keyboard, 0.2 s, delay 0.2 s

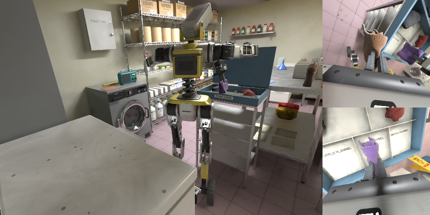R 529 308 1407, 27 93 -25, 68 -37 -64, 10. L 245 264 1590, 38 91 -17, 83 -42 -36, 11. Base. Camera 1266, -2 34 94, 100 6 0

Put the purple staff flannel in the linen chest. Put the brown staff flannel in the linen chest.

R> f1 x3 L> x3
